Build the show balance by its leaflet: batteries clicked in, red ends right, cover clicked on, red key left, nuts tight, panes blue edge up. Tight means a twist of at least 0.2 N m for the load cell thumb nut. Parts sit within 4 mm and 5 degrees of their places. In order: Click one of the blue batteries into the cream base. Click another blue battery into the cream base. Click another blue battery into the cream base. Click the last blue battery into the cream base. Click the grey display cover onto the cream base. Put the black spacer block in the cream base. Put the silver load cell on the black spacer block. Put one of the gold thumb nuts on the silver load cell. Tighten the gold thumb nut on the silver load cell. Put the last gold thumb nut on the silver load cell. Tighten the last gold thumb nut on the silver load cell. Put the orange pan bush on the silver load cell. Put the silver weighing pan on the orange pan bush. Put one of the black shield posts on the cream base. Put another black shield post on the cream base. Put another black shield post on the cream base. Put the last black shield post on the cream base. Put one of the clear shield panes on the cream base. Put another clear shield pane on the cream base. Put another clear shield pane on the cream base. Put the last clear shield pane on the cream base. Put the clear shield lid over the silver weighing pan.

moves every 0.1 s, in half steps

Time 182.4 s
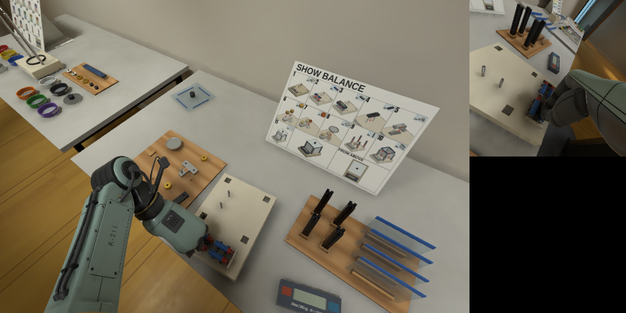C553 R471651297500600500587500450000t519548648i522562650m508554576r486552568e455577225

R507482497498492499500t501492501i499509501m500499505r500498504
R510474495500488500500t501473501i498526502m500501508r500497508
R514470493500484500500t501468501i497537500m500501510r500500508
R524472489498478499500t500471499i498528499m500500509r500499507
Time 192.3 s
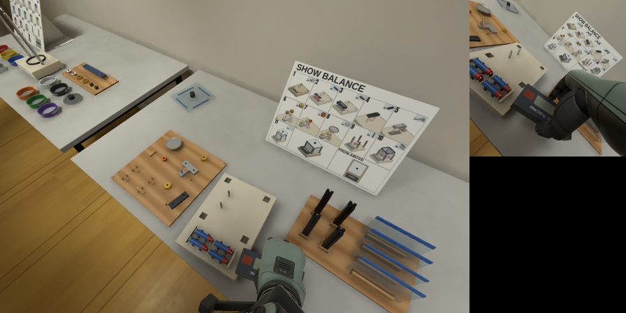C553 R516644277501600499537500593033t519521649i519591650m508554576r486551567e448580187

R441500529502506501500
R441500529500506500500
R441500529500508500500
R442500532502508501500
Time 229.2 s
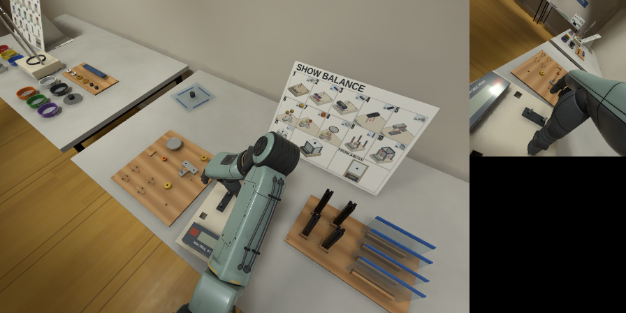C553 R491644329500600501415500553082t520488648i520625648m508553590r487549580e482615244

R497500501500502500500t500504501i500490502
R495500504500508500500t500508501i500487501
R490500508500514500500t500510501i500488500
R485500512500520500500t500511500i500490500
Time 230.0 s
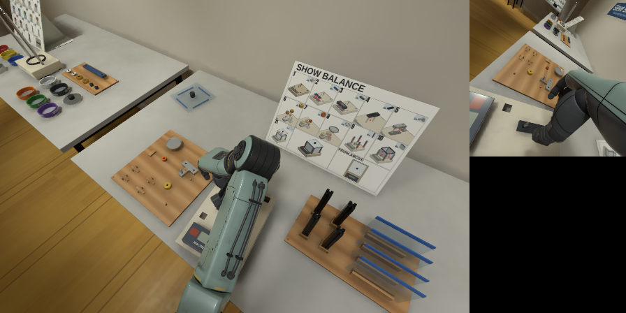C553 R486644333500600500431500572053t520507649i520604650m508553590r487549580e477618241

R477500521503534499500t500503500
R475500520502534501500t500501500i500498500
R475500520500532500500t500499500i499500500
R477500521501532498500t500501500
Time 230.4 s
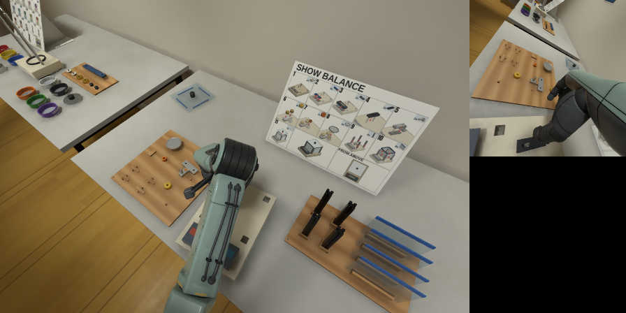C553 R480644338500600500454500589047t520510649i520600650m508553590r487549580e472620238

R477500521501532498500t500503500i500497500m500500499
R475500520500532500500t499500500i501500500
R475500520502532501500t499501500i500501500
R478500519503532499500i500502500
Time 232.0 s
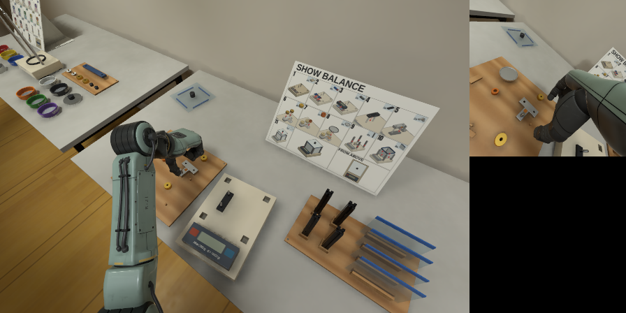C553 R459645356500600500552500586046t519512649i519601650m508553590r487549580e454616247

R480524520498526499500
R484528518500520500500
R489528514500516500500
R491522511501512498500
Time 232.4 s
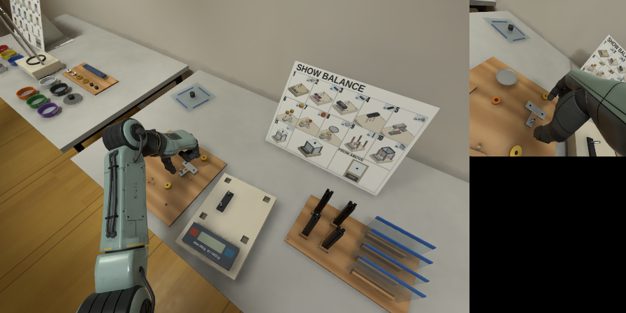C553 R455650360500600499566501575046t519512649i519601650m508553590r487549580e451613252

R494512506501506498500
hold
hold
R502504501
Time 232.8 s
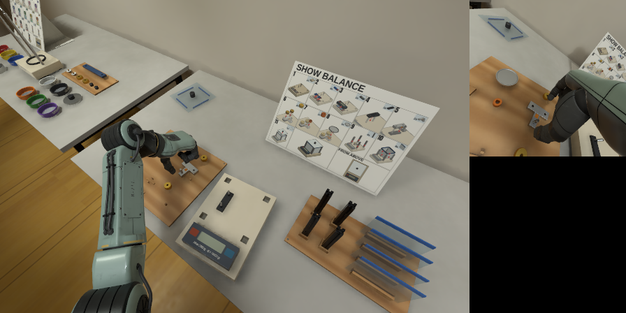C553 R455652361501600499568500573046t519512649i519601650m508553590r487549580e450612253

R502508501
R499512502
R499516502
R499520502502500501500
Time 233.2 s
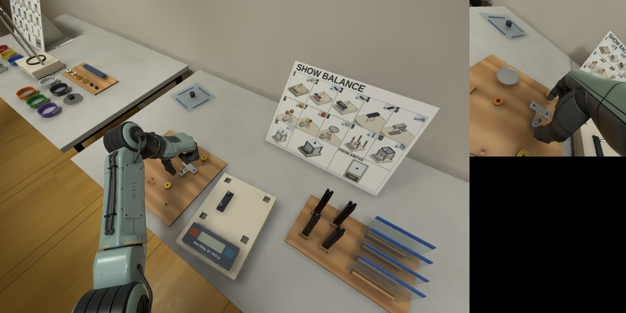C553 R455654361501600499568500573046t519512649i519601650m508553590r487549580e450612253

R502524501
R502526501
R500526500
R500522500
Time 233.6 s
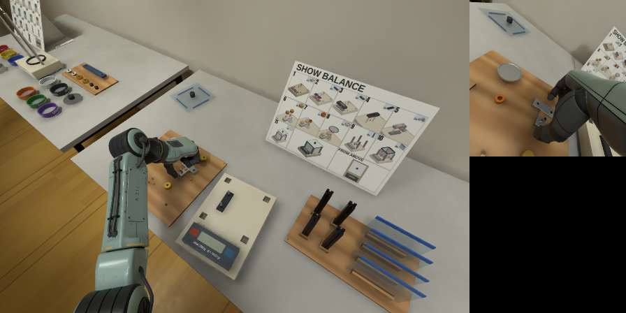C553 R455660362500600500568500573046t519512649i519601650m508553590r487549580e450613252

R500518500
R501514498
R501510498
R500504500
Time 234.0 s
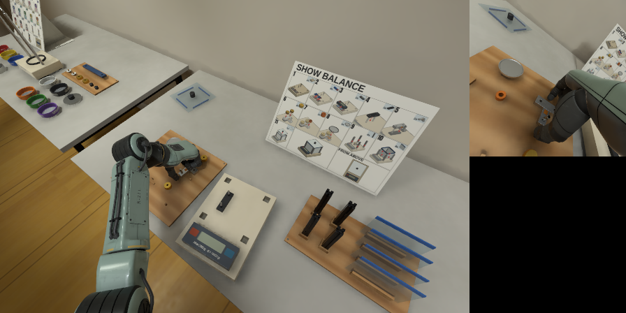C553 R455663362500600500568500573046t519512649i519600650m508553590r487549580e450613252

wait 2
Rt501503500i500496500
Rt501504500i500495500
hold
Rt500505500i500495500
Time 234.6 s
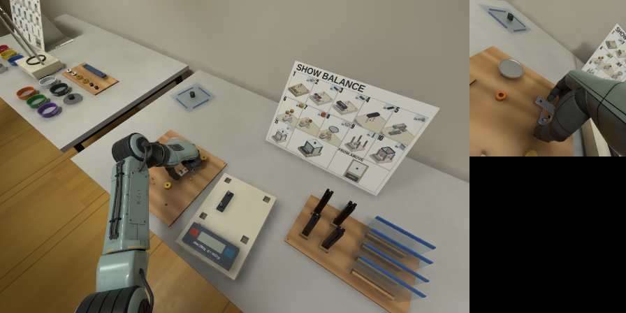C553 R455663362500600500568499573042t519514649i519597650m508553590r487549580e450613252

Ri500495500
Rt500504500i500495500
Rt500504500i500495500
Rt500504500i500495500
Rt500504500i500495500
Rt500500499i500495500
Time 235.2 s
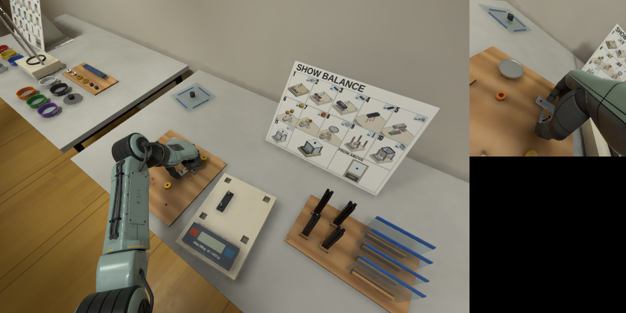C553 R455663362500600500568499573035t519518649i519593650m508553590r487549580e450613252

Rt501504499i501495499m500500499
R500502500t501509499i502491499m500500496r500500497
R498498499t501514498i502487498r500500496
R498490499m500500496
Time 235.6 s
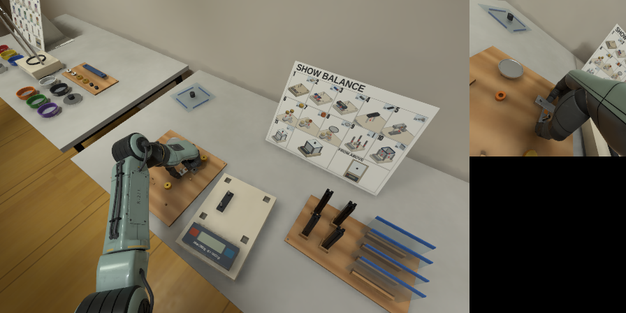C553 R455663362500600500568500573033t520520648i520591650m508553587r487549577e450613252

R500482500i501487498m500500496r500500497
R500478500r500500497
R501474498m500500496r500500497
R500472500m500500496r500501497
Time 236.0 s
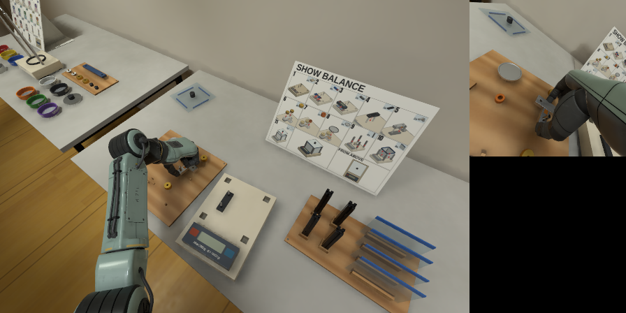C553 R455659362500600500568500573033t520520648i519591650m508553582r487549573e450613252

R500472500r500501497
R500474500m500500497r500501497
R500478500m501500497r500501497
R502484501
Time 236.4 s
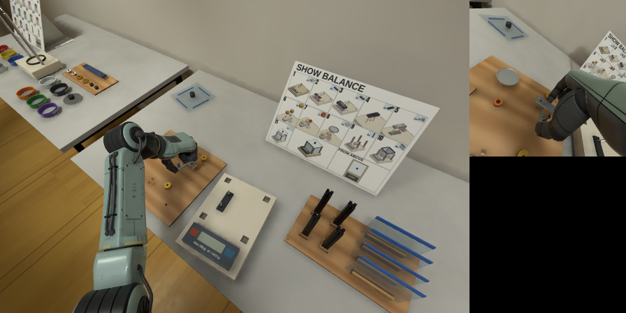C553 R455654361500600500568500573033t520520648i519591650m508553578r487550569e450613253

Rm500501498r500501498
R500498500
hold
hold
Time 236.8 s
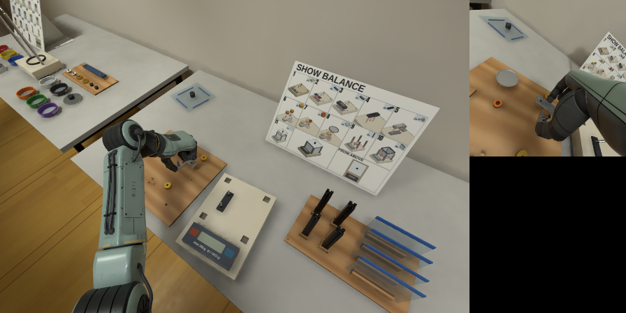C553 R455653362500600500568500573033t520520648i519591650m508554576r487551568e450612253

R502494497500498500500
R504486493500492500500
R509478489500488500500
R511470486500484500500
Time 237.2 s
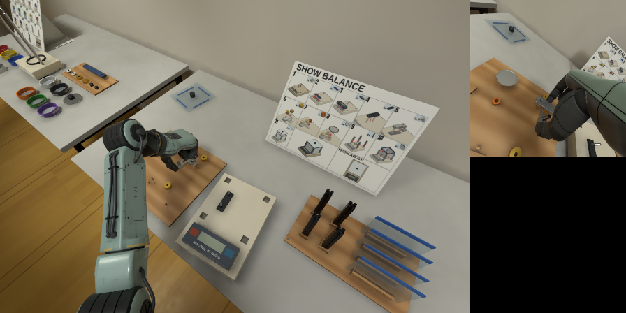C553 R456649360500600500563500578033t520520648i519591650m508554576r487551568e451613252

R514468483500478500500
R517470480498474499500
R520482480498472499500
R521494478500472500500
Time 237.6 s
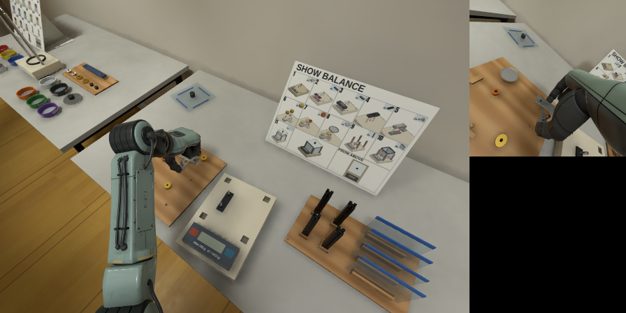C553 R460644356501600500546500589033t520520648i519591650m508554576r487551568e454616247

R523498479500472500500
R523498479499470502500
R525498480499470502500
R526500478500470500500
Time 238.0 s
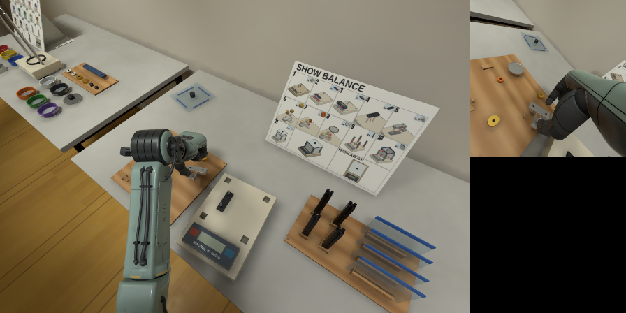C553 R465643351501600500524500597019t520529647i521580648m508554576r487551568e459619242

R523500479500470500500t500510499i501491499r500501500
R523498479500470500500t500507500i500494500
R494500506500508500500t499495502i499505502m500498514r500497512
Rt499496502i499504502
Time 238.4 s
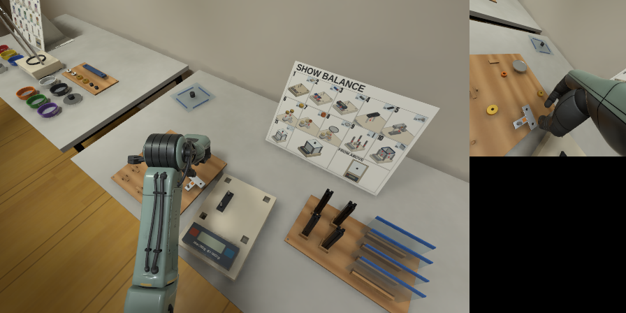C553 R466643350501600500518499598014t520532648i521579649m508552583r487549574e461620240

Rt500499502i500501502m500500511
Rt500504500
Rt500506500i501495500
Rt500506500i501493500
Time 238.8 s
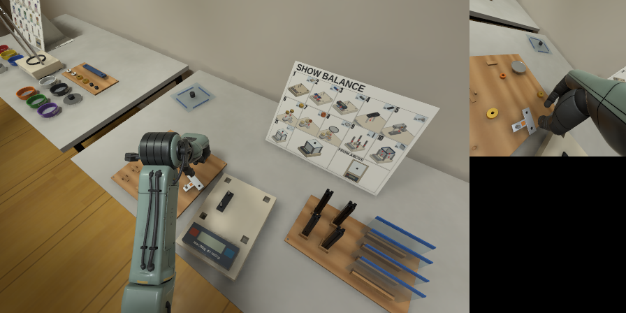C553 R467643350501600500519500598010t520536649i521576650m508553590r487548579e461620241

Ri500494500
Rt500499500i499502500
R498502499500504500500t500494500i499508500
R499502497500508500500t500490500i499511500
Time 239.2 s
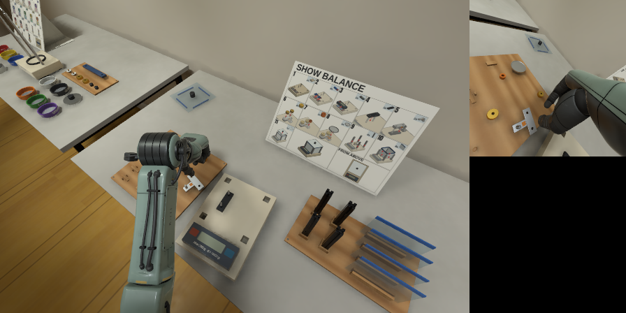C553 R466644350501600500521500598012t520534649i521578651m508553590r487548579e460620240

R498506496500512500500t500489500i499511500
R495508497500516500500t500489500i499511500
R493510496500522500500t500489500i499511500
R494510494500526500500t500489500i500511500
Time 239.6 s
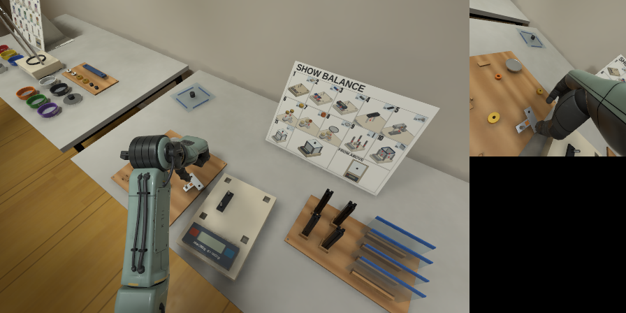C553 R465646349501600500535500594032t520521649i520592651m508553590r487548579e459620240

R494512494500526500500t500488500i500511499
R493512496500528500500
R493512496500528500500i500505500
R492512495500528500500i500502500
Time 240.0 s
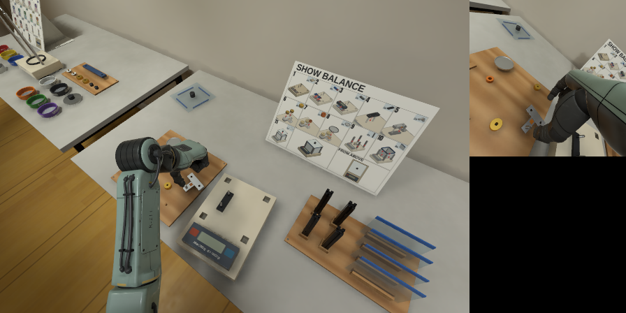C553 R464648348500600500551500586047t520511649i520601650m508553590r487548579e456620239

R493512493500528500500
R493512493500526500500
R494512494500524500500
R495510497500520500500
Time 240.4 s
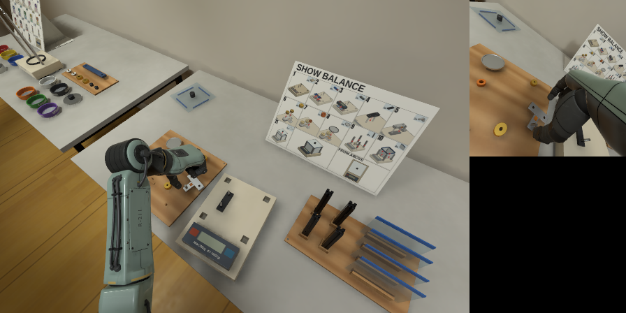C553 R462651346500600500569500572048t520510649i520602650m508553590r487548579e454620240

R495506497500514500500
R498504496498510499500
R498502499498506499500
R500500500500502500500
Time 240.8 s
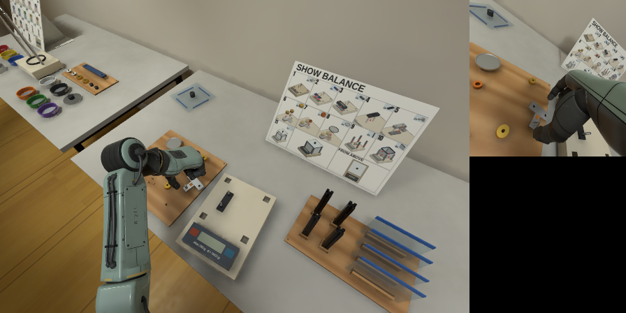C553 R462652346501600500574500567048t520510649i520602650m508553590r487548579e453619241

R500500500
hold
hold
R500504500
R498510499501500498500
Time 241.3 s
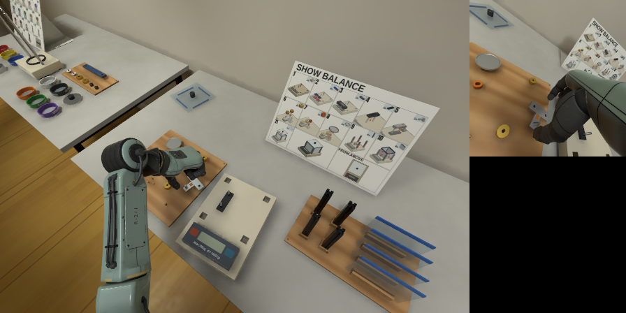C553 R462653346501600500574500567048t520510649i520602650m508553590r487548579e453619241

R498514499
R498518499502502497500
R498524499
R498530499504500498500
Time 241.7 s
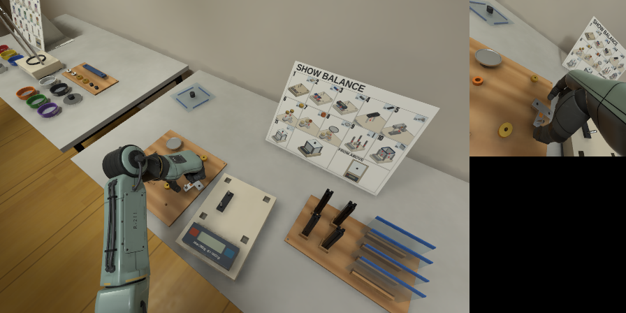C553 R461656346502600501574498567048t520510649i520602650m508553590r487548579e452620239

R500528500
R500522500
R500516500500500500500
R500514500
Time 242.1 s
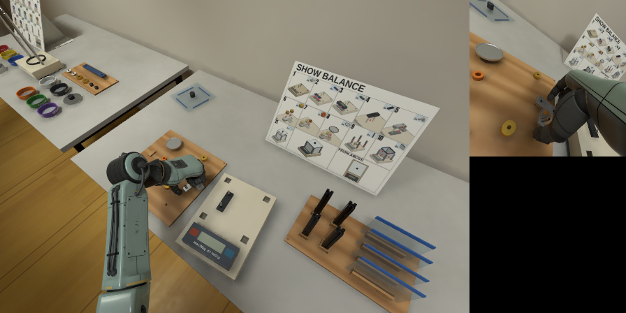C553 R461662346503600502574496567048t520510649i520602650m508553590r487548579e452621238

hold
hold
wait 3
R501502498
hold
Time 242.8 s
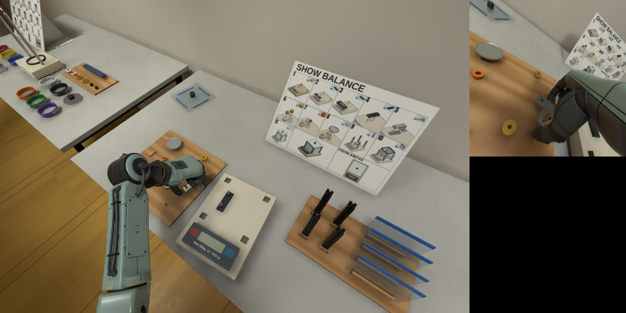C553 R461663346503600502574496567048t520510649i520602650m508553590r487548579e452621237

R500502500
R500502500
R500502500
R500502500
R500504500
hold
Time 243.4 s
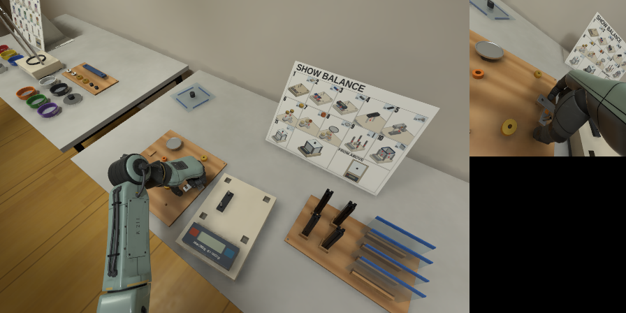C553 R461663346503600502574497567048t519510649i520602650m508553590r487548579e452621237

R500500500
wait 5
Rt500504500i500497500
Rt500505500i500495500
Rt500505500i500495500
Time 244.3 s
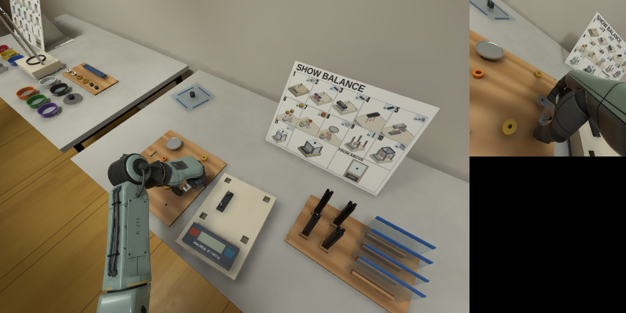C553 R461663346503600502574496567044t519513649i520599650m508553590r487548579e452621238

Rt500505500i500495500
Rt500504500i500495500
Rt500504500i500495500
Rt500504500i500495500
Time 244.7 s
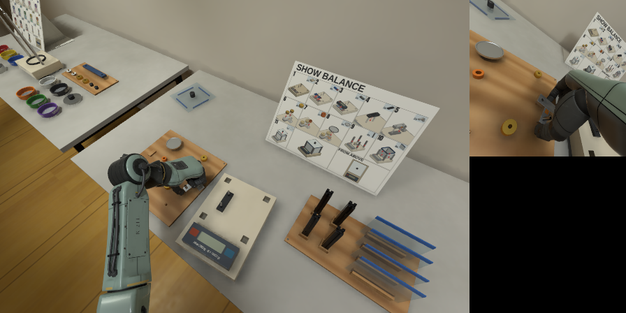C553 R461663346503600502574496567037t519517649i520593650m508553590r487548579e452621238

Rt500504500i500495500
Rt501500500i500499500
Rt500504500i500496500m500500499r500500499
R501502498t501508499i501493499m500499496r500500496
hold
R500502500t500509499i501492499m500500496r500500496
